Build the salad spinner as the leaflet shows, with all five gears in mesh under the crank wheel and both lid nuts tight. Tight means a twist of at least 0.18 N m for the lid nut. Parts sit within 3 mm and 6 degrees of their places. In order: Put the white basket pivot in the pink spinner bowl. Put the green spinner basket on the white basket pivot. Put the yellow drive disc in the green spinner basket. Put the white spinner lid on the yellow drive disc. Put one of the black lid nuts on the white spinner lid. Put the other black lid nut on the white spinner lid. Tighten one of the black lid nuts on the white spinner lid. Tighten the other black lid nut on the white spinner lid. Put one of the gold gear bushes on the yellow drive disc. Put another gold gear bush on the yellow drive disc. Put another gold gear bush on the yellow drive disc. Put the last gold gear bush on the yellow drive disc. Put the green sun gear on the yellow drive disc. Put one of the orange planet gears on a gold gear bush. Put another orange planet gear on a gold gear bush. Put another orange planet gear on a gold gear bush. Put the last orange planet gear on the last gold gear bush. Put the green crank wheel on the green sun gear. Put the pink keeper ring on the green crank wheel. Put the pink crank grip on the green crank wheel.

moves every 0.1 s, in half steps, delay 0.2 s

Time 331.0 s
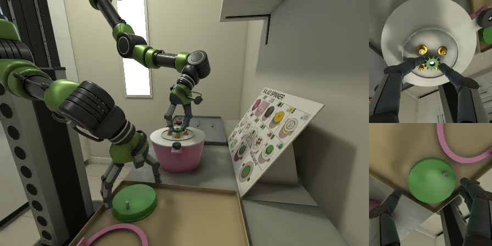C517 R466570342500600500420500440116t500433645i512566647m488566647e378490370 L491547397486599500431490428041t500526647i512481647m488454647e440472454

L497504503500490500500
L496502502499492499500
L496502502
hold
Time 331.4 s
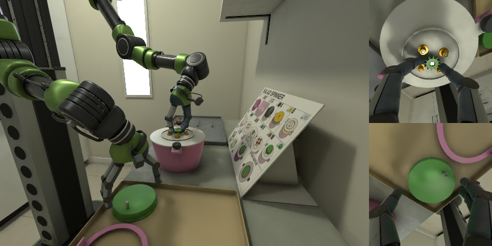C517 R466570342500600500420500440116t500433645i512566647m488566647e378490370 L491548398486599499437490423041t500526647i512481647m488454647e439473455

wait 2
L499498501500498500500t500499500i500502500
Lt500499500i500501500
L499498501500500500500t500501500i500499500m500499500
L499498501500502500500t500503500i500497500m500497500
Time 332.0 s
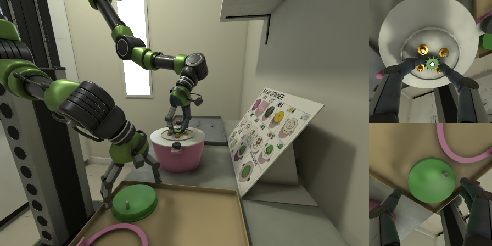C517 R466570342500600500420500440116t500433645i512566647m488566647e378490370 L491549397486599499438490422041t500526647i512480647m488454647e438474455

Lt500505500i500496500m500495500
L499496501500500500500t500508499i500491499m500493500
L497488503t500512498i500484499m500492499
L497476503t500509498i500486499m500490499
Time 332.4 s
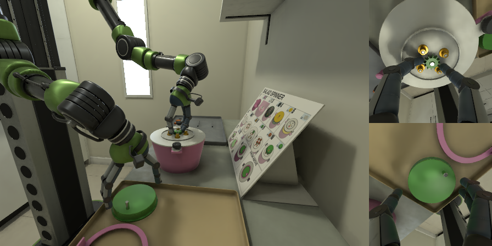C517 R466570342500600500420500440116t500433645i512566647m488566647e378490370 L491549397486599499438490422046t500528647i512478648m488452647e438473455

L497468503t500505499i500491500m500490499
L497466503m500498500
L497476503i500499500m500504500
L497486503m500507500
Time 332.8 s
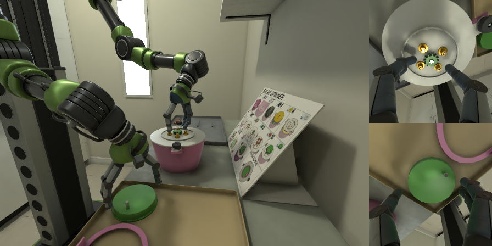C517 R466570341500600500420500440116t500433645i512566647m488566647e378490370 L491546397486599499438490422068t500539646i512464647m488443646e437474456

L499494501t500499500m500508500
Lm500508500
Lm500508500
Lm500508500
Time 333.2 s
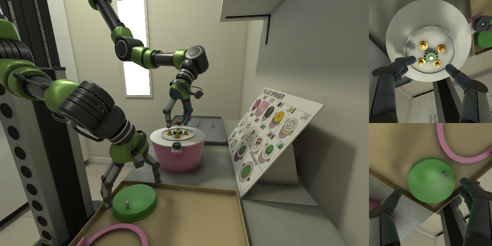C517 R466570342500600500420500440116t500433645i512566647m488566647e378490370 L491543398486599499438490422066t500539646i512463647m488448646e437475456

Lm500507500
Lm500507500
Lm500506500
hold
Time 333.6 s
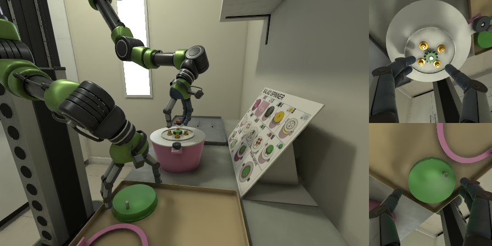C517 R466570342500600500420500440116t500433645i512566647m488566647e378490370 L491543398486599499438490422061t500538646i512463647m488457646e437475456

L496496513500498500500t500491500i500509500m500507500
L494490530501496499500t500489500i500511500m500512500
L489490560500490497500t500497499i500503499m500503500
L486494593501486496500t500497500i500503500m500502500
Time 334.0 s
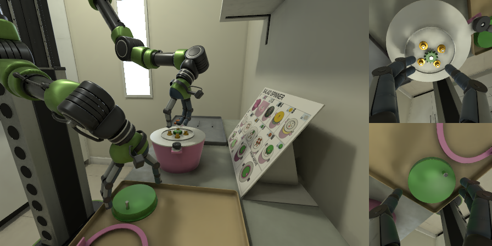C517 R466570341500600500420500440116t500433645i512566647m488566647e378490370 L491543398486599499438490422056t500537646i512464647m488463646e437475456

L482498621501480493500t500499500i500501500m500501500
L481500637501478493500t500494499i500505499m500504499
L478502643503476494500t500497500i500503500m500503500
L478504645503476494500t500499500i500501500m500501500
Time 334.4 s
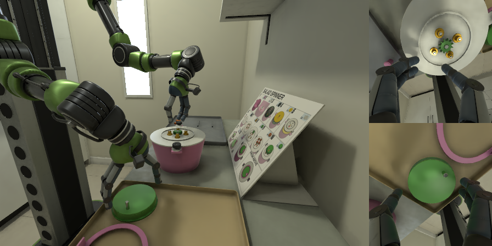C517 R466570341500600500420500440116t500433645i512566647m488566647e378490370 L490542410488599498444492418044t500530646i512470647m488468647e429481465

L478510643505476494500t500497500i500503500m500502500
L480518641505476494500t500501500i500501500m500503500
L478532637505478494500t500498500i500502500m500502500
L479546635504478493500t500501500i500499500m500502500
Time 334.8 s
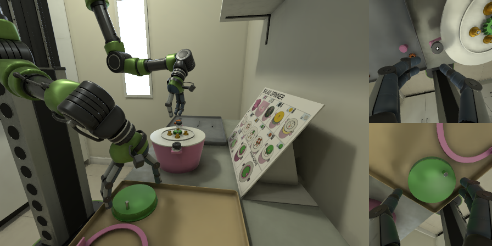C517 R466570342500600500420500440116t500433645i512566647m488566647e378490369 L487542434493600498456495411038t500527645i512473646m488471646e416488476

L481556631505478494500
L480560628504478496500i500499500
L480564628504478496500
L480564628505478494500
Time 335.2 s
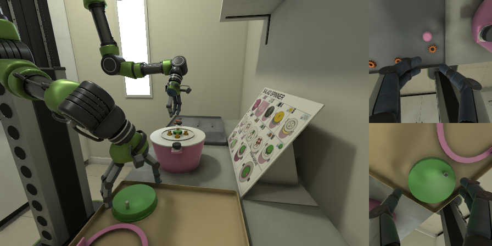C517 R466570342500600500420500440116t500433645i512566647m488566647e378490369 L484549457496600499468498405036t500527645i512474646m488473646e405490482

L481566618505480494500
L484568604505484494500
L487564577504488496500
L492556547
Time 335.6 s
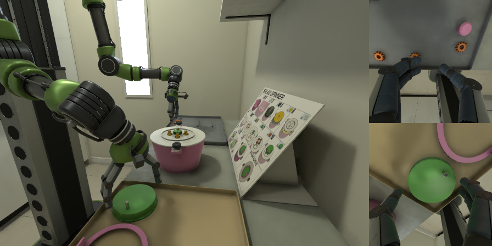C517 R466570342500600500420500440116t500433645i512566647m488566647e378490369 L481560478499600500480500402036t500527645i512474646m488474646e400491485

L497540521503496500500
L499524507
hold
hold
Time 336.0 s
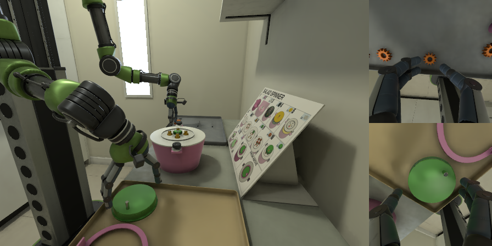C517 R466570342500600500420500440116t500433645i512566647m488566647e378490369 L480570488500600502485502401036t500527645i512474646m488474646e401491486

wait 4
L499500499
hold
hold
L499498499
hold
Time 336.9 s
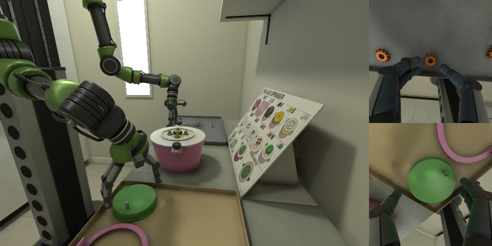C517 R466570342500600500420500440116t500433645i512566647m488566647e378490369 L480571488500600502485502401036t500527645i512474646m488474646e401491486

hold
L497514500
L497530500
L497536500
L499530499
L499520499
